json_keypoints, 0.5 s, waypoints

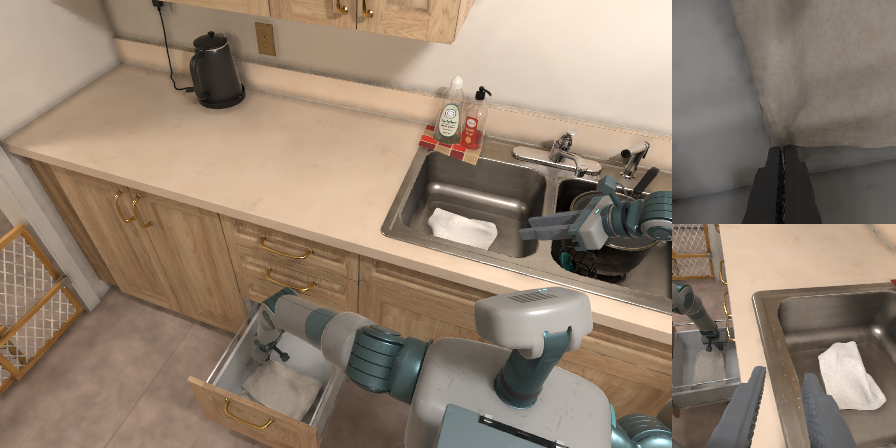R 445 16 1087, 26 72 -64, 94 -34 0, 36. L 345 744 207, 14 24 -96, -98 15 -11, 3. Camera -374 130 1834, 65 28 -71, 38 -93 -2
{"right": {"points": [414.2, -70.9, 1164.0, 419.1, 25.2, 1087.1, 471.7, 6.4, 1087.2]}, "left": {"points": [328.0, 715.3, 322.2, 333.7, 745.7, 205.7, 356.1, 742.2, 208.1]}}

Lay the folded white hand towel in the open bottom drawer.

{"right": {"points": [414.5, -70.5, 1164.2, 419.4, 25.7, 1087.4, 471.9, 6.8, 1087.4]}, "left": {"points": [328.2, 719.5, 294.1, 335.4, 749.9, 177.8, 355.2, 746.9, 180.0]}}
